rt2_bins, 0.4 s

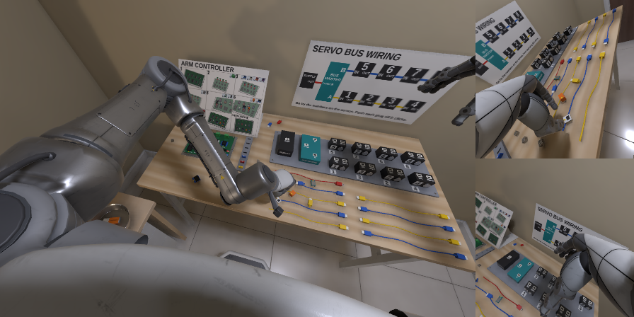R 584 -367 389, -5 29 -95, 99 17 0, 104, tips 9 -10 133, 25 112 135, 6 113 135, -11 113 131. L 414 -66 59, 2 -2 -100, -75 66 -3, 13, tips 15 -30 134, 17 -71 135, 7 -47 80, -11 -43 71. Base. Head 14 54. Camera 126 15 648, 56 15 -82, 25 -97 0

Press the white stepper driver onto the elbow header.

0 128 128 128 128 128 128 0 128 128 128 128 128 128 128 128 128 128 128 128 127 125 108 128 128 128 224 128 128 128 128 128 128 128 128 128 128 128 128 128 128 128 128 128
